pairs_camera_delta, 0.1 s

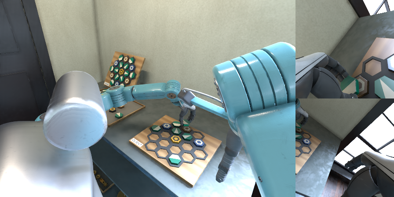R 183 128 317, -3 89 46, 83 -24 51, 96, tips 15 -12 123, 21 106 124, 4 106 125. L 200 119 817, -4 89 46, -86 20 -47, 39, tips 15 -19 124, 21 -73 126, 4 -74 126. Base. Camera 550, 3 -89 -46

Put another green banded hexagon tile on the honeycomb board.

R: position x=+0 y=+0 z=+0 rotation rx=+0.1 ry=+0.0 rz=+0.0 | L: position x=+30 y=+14 z=-22 rotation rx=-0.2 ry=+6.0 rz=+2.6 grip=-14 thumb thumb_x=+1 thumb_y=-12 thumb_z=-2 index index_x=+0 index_y=+9 index_z=-1 middle middle_x=+0 middle_y=+5 middle_z=-1 | base forward=+0 left=+0 turn_left=+0.0
